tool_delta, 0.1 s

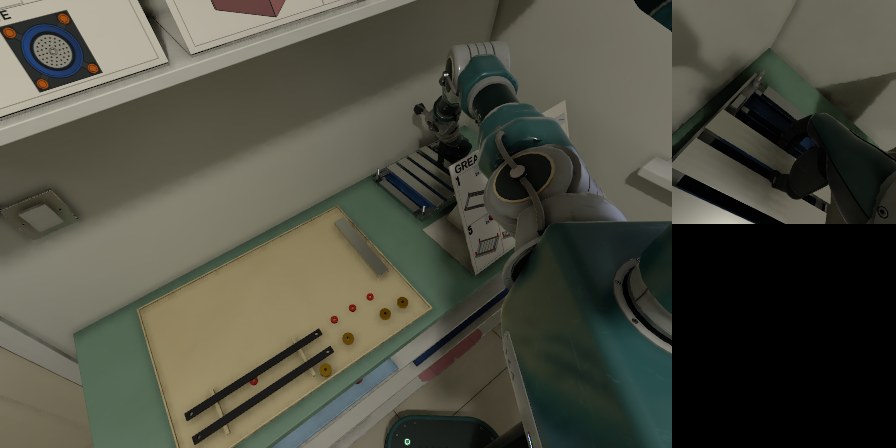R 303 761 889, -11 99 -9, 82 14 56, 31, tips 15 24 124, 24 70 125, 6 70 125, -10 43 56, -22 41 51. Base. Camera 1649, -5 76 65, 100 7 0

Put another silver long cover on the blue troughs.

R500500500500500500502t500499500i500500500m500502500r500500500l501500500 B500500500
